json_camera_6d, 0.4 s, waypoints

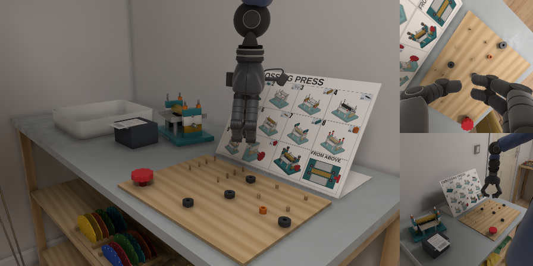R 107 14 780, -1 96 29, -23 28 -93, 17, tips 0 -20 158, 15 19 159, -15 19 159. Base. Camera 389, 0 -96 -29
{"arm": {"position": [0.107, 0.014, 0.780], "rotation": [0.973, 0.075, -0.217, -0.229, 0.280, -0.932], "gripper": 0.017, "thumb": [0.000, -0.020, 0.158], "index": [0.015, 0.019, 0.159], "middle": [-0.015, 0.019, 0.159]}, "base": [0.000, 0.000, 0.000]}

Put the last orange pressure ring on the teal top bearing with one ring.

{"arm": {"position": [0.133, 0.072, 0.711], "rotation": [0.954, 0.093, -0.285, -0.300, 0.278, -0.913], "gripper": 0.017, "thumb": [0.000, -0.021, 0.158], "index": [0.015, 0.019, 0.160], "middle": [-0.015, 0.020, 0.160]}, "base": [0.000, 0.000, 0.001]}
